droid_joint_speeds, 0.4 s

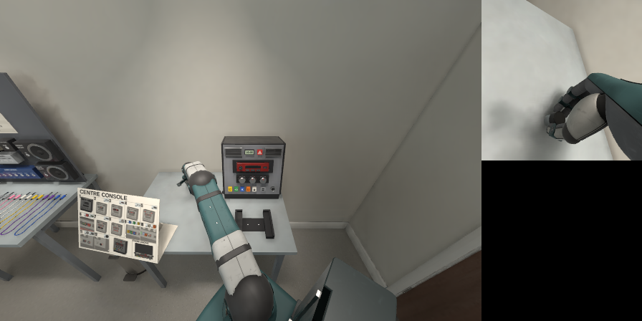R joints 22 69 53 26 -15, 750 -271 35, -13 -12 -98, 98 -17 -11, 22, tips 15 28 124, 21 65 126, 4 65 126. Torso joints 600. Base. Head -50 36. Camera -4 106 808, 52 -62 -58, -77 -64 0

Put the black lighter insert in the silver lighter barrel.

[0.00, -0.11, 0.06, 0.05, 0.00, 0.97, 0.005, 0.040, -0.015, -0.002, -0.024, -0.010, 0.000, -0.006, -0.007, 0.000, 0.000, 0.000, 0.000, 0.00, 0.00]
